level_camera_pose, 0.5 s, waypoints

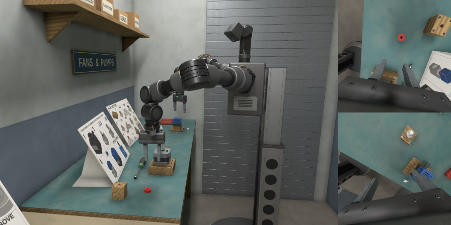R 79 358 1983, 0 100 0, -63 -1 77, 94. L -74 418 1120, 0 100 1, -99 0 10, 45. Base. Camera 1344, 0 19 98, 100 0 0
R520589746500600500437499577094 L482604530500600501401500510045 B500500500

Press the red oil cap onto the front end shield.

L478621513500600500402500480049
